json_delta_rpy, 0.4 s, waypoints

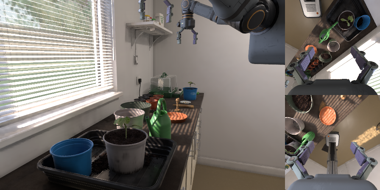R 625 15 498, 0 0 -100, 0 -100 0, 106. L 328 402 562, 2 4 -100, 1 100 4, 106. Camera -396 807 425, 89 -42 -19, -43 -90 -1

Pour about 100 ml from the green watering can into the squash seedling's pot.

{"right": {"position": {"x": 0.1, "y": 0.1, "z": 0.0}, "rotation": {"roll": 0.1, "pitch": -0.1, "yaw": 0.0}}, "left": {"position": {"x": 69.4, "y": 39.2, "z": -67.6}, "rotation": {"roll": 10.9, "pitch": -6.0, "yaw": -4.7}}}
